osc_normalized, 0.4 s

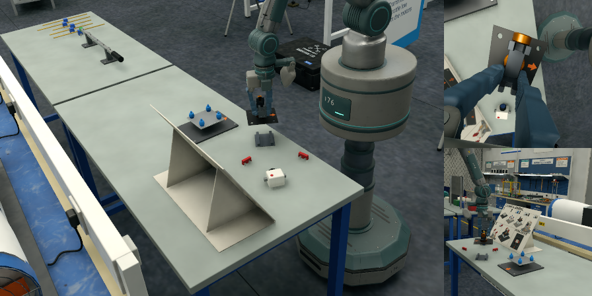R 455 -36 133, 0 0 -100, -86 52 0, 27. Base. Camera 1262 1044 915, -41 -72 -56, -83 55 -9

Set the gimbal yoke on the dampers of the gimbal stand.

[0.135, -0.290, 0.139, -0.004, 0.000, 0.242, 0.60, 0.000, 0.000, 0.000]
